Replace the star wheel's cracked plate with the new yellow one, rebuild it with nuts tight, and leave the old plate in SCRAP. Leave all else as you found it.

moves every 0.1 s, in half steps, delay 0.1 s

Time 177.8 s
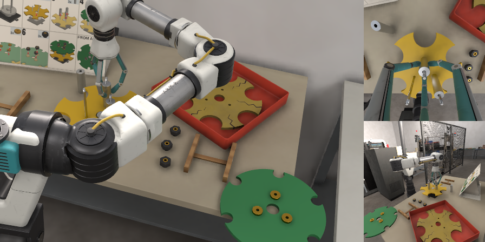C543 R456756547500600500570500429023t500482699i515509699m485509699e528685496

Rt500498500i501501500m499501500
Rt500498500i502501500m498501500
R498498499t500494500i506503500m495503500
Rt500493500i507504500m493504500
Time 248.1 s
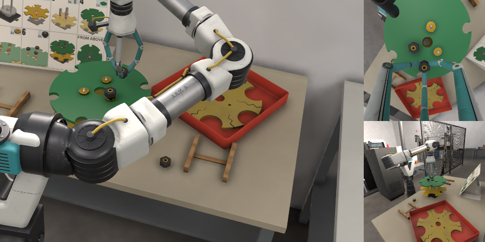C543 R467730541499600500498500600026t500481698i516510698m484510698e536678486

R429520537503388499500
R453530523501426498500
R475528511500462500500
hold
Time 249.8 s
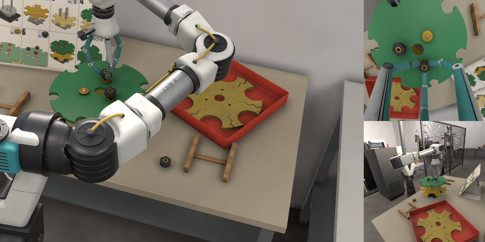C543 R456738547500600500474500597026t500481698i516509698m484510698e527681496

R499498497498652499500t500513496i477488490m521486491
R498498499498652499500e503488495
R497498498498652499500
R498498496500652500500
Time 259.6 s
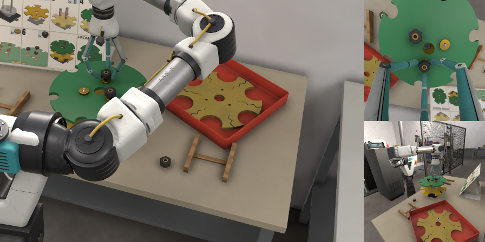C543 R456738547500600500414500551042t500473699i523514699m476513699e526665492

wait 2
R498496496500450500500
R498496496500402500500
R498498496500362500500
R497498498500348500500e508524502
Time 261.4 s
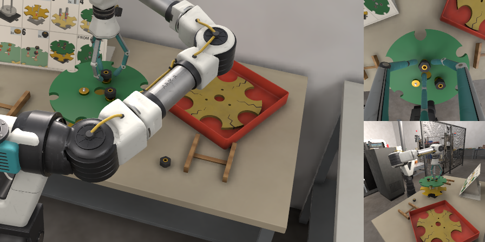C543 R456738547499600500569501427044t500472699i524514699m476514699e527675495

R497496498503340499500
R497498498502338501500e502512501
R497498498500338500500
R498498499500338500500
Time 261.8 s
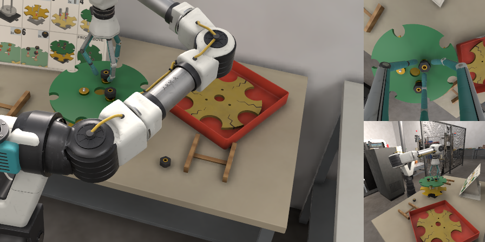C543 R456738547499600500598501519044t500472699i524514699m476514699e527678495

R498498499500340500500
R498498499502340501500t500502500i499499500m502499500
R497498498502340501500t500508500i494496500m507496500e503508499
R498498496503346499500t500501500i499499500m502499500
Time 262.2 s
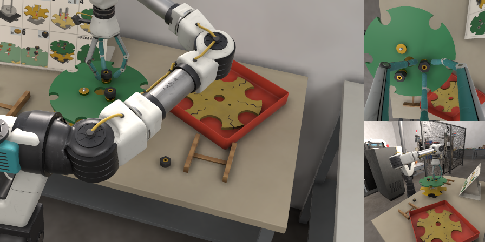C543 R456738547499600499556501583043t500472699i524514699m476514699e527680496

R497496498501378498500t500506499i493495499m508496498
Rt500502500i499499500m502499500
R498498499500506500500t500504501i497498501m503498501
R497498498500578500500t500503501i502501501m499501501
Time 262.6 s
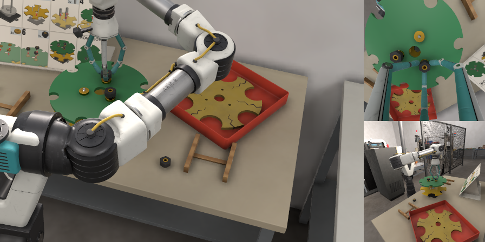C543 R456738547500600500489500599030t500479699i519511699m482510699e527680496

R497498498500628500500t500504499i495497499m505497498
R497498498500650500500t500508496i488494495m512493495
R498498499500658500500t500513495i481490493m519488493e503490495
R498498499500660500500i483491494
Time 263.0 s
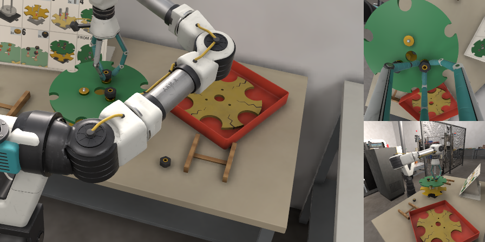C543 R456738547499600500541501591028t500480699i518510699m482510699e527680496

R497496498500660500500t500512496i485493495m516490494
R497496498500660500500
R498496499499662502500i484493495m515490494e504486493
R498496499499662502500
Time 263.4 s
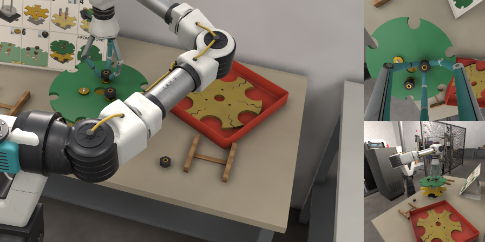C543 R456738547499600500599501515027t500481698i518510699m483510699e527678495

R498496499500662500500
R498496499498662499500
R498496499498662499500e500484496
R498496499500662500500
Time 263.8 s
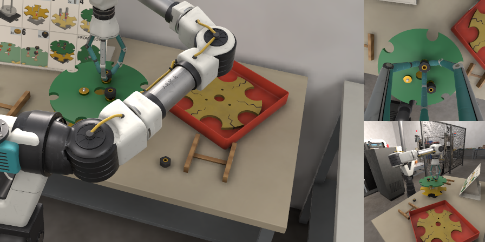C543 R456738547499600500580501440027t500481698i518510699m483509699e527676495

R498496496500660500500
R498496496500660500500
R498496496500660500500e503486495
R498496496498662499500
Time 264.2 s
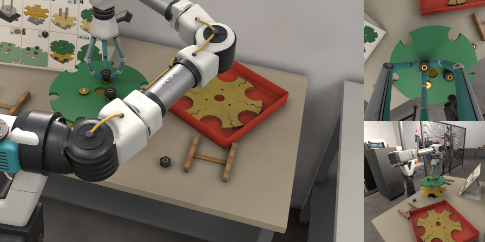C543 R456738547499600500504500400027t500481698i518510699m483509699e527673494

R498496496498662499500
R497496498500662500500
R497496498500662500500m517490493e500478493
R498496496500662500500t500513496i483491494m519489493
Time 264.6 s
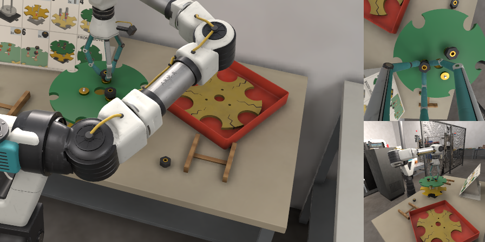C543 R456738547500600500424500435027t500480698i517510699m482509699e527671494

R498496496500660500500t500511497i485493495m516490494
R497496498499654502500t500508498i489495497m512492496
R497496498500620500500t500503499i496498499m504497499
R497496498500580500500t500499500i501500500m500501500
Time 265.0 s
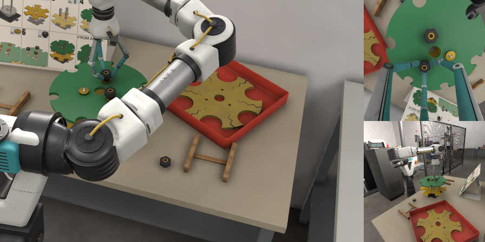C543 R456738547500600500402500518027t500480699i517510699m482509699e526667493

R497496498500542500500i501501500m499501500
Rt500499500i501501500m499501500
Rt500498500i501502500m498500500
Rt500495500i504503500m495502500
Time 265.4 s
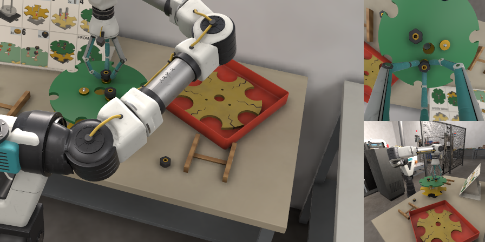C543 R456738547500600500414500550032t500478699i519510699m481511699e526666492

Rt500494500i504503500
Rt500496500m497502500
R499498497500476500500i502501500m499501500
R499498497500430500500t500500501m499501500e503506499
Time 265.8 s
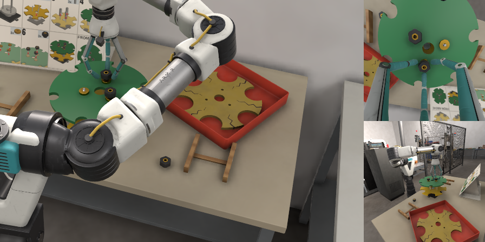C543 R456738547500600500414499551042t500472699i523514699m476513700e526666492

R498498499500388500500
R497498498500362500500
R497498498501352498500
R498498499501348498500
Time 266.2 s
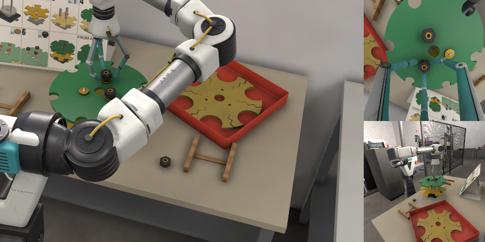C543 R456738547499600500400499504044t500472700i525514699m475514700e526668493

R498498499503346499500
R499498497502346501500e508520502
R498498499502346501500
R497498498503346499500
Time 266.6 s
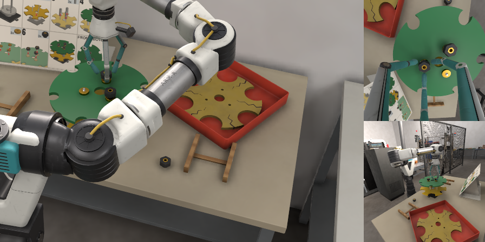C543 R456738547499600500431500428044t500472700i525514699m475514700e527671493

R497498498501346498500
R497498498501346498500e503518502
R498498499500346500500
R498498499502346501500
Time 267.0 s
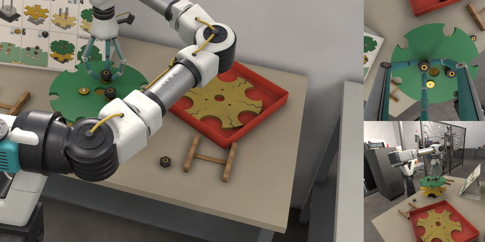C543 R456738547499600500510500400044t500472700i525514699m475514700e527674494

R498498499502346501500e505514499
R499498497502348501500
R498496496503348499500
R497498498503346499500
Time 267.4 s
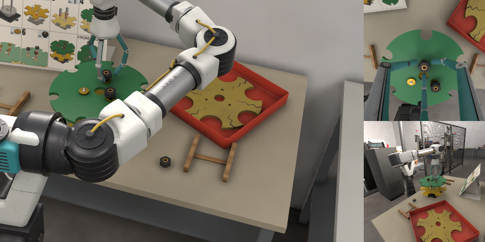C543 R456738547499600500587501451044t500472700i525514699m475514700e527676495

R497498498501346498500
R497498498500346500500e501514503
R498498499500346500500
R498498499500346500500
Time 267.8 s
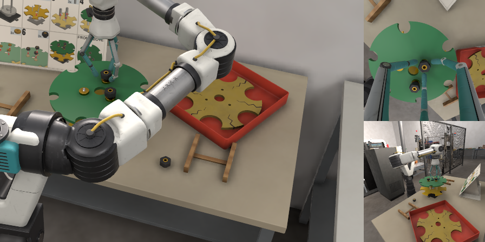C543 R456738547499600500597501523044t500472700i525514699m475514700e527678495

R497498498502346501500
R497498498502346501500e503510499
R497498498503346499500t500506500i496498500m505497500
R498496499503346499500t500511500i491495500m510495500
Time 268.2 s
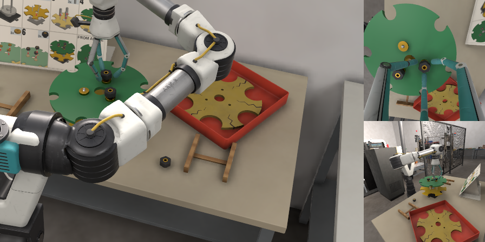C543 R456738547499600499546501589044t500472700i525514699m475514700e527680496

R497496498501368498500t500504499i496498499m505498499
R497498498500404500500t500509497i488493497m512493496
R497498498500468500500t500515494i482489493m519489492
R497498498500546500500t500518494i478487492m523488491
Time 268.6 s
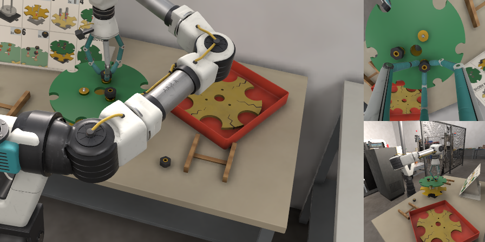C543 R456738547499600500473500596029t500479699i518511698m482510699e527681496

R499498497498606499500i480487492e502490497
R497498498498640499500t500513496i483490493m518490493
R497498498498654499500t500510497i486492495m514491495
R497496498500660500500
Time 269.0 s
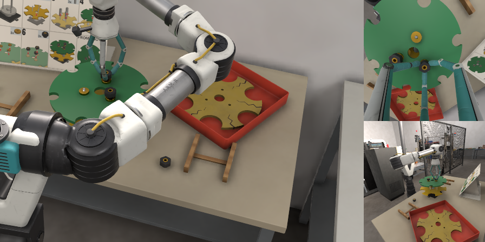C543 R456738547499600499512501599026t500481698i517509698m484510698e527681496

R497498498500662500500
R498498499500662500500e504486493
R498498499498660499500t500512496i483491494m516490494
R498498499500660500500t500511497i484492495m515490495
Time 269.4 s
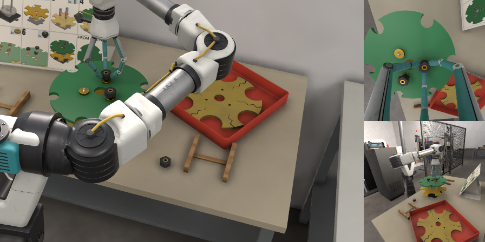C543 R456738547499600500585501553026t500481698i517510698m483510698e527679495

R498498499500662500500i485493495m514491495
R499498497500662500500
R497498498500662500500i484492495m515490495e504488493
R497498498498662499500i485493495m514491495
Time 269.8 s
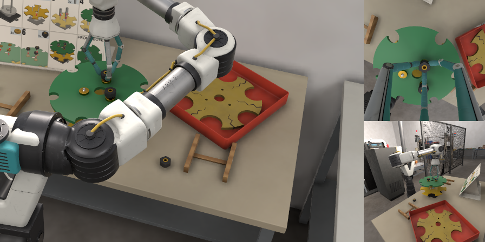C543 R456738547499600500594501467026t500481698i517510698m483510698e527677495

R497498498498662499500
R497498498499660502500
R498498496500660500500t500510497e505484491
R498498496500660500500
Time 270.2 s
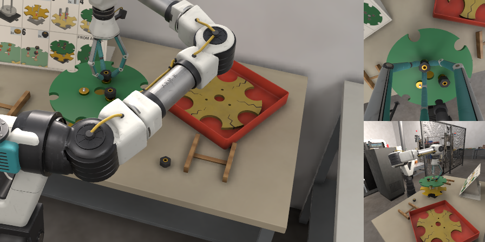C543 R456739547499600500533500406026t500481698i517510698m483510699e527675494

R497498498498662499500
R497498498498662499500t500512497i484492495m515491495
R498498499500662500500e501484494
R497498498500662500500
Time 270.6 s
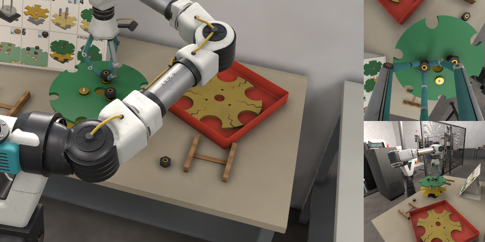C543 R456739547500600500447500415026t500481698i517510698m483509699e527672494

R498498496500662500500i484492494m515491494
R498498496500662500500t500510497i485493495m514491495e500480493
R497498498500640500500t500505499i493497498m507496498
R497498498500600500500t500500501i501500500m501500500
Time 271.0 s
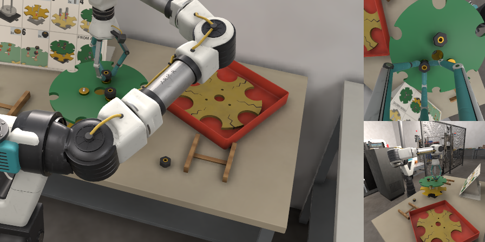C543 R456739547500600500401500489026t500481698i517510698m483510699e526669493

R498498499500560500500t500499500m499501500
Rt500499500i501501500m499501500
Rt500498499i501502500m498500500
Rt500497500i502502500m498500500
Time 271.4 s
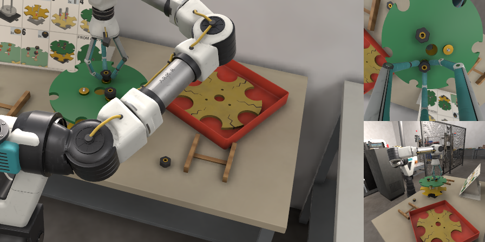C543 R456739547500600500406500533030t500479699i519510699m482511699e526667493

Rt500495500i504503500m495502500
Rt500495500
Rt500497501i503502501
R498496496500474500500
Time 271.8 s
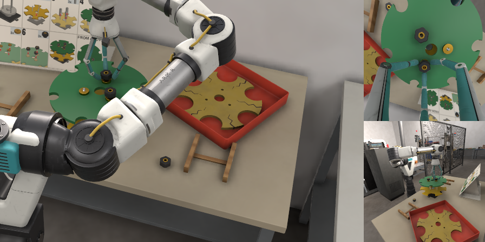C543 R456739547500600500406500534040t500473699i523513699m477513699e526667493

R498498496500426500500t500499500m499501500
R497498498500382500500
R498498499500354500500
R498498499502344501500e504516500
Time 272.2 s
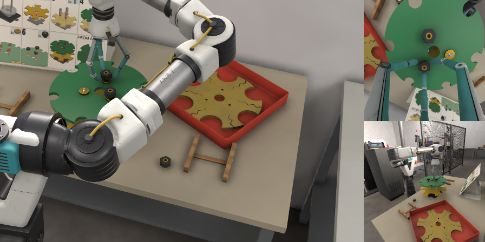C543 R456739547500600500400500504044t500472699i524514700m476514699e526668493

R497498498502340501500
R497496498503340499500
R497496498503338499500
R498498499501338498500
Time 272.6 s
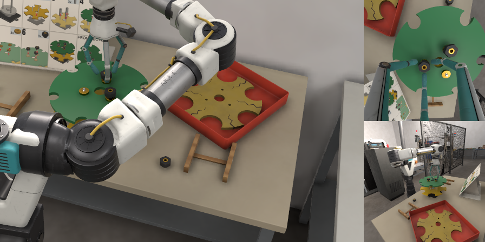C543 R456739547499600500433499426044t500471699i524514700m476514699e527671493

R498498499501338498500
R499498497500340500500e503518502
R497498498502340501500
R498498499502338501500
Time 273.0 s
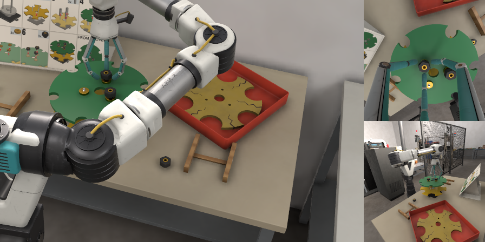C543 R456738547499600500517500401044t500471699i524514700m476514699e527674494

R498498499503338499500
R499498497501338498500e501514503
R497498498500338500500
R497498498500338500500
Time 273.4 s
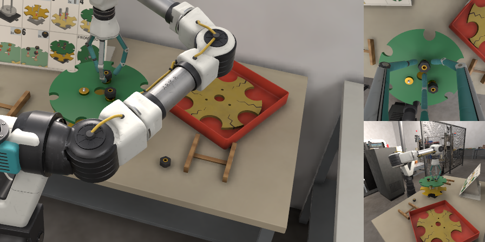C543 R456739547499600500587501451044t500471699i524514700m476514699e527677495

R497498498502338501500
R498498499502340501500e502512501
R498498499502340501500
R497496498502338501500
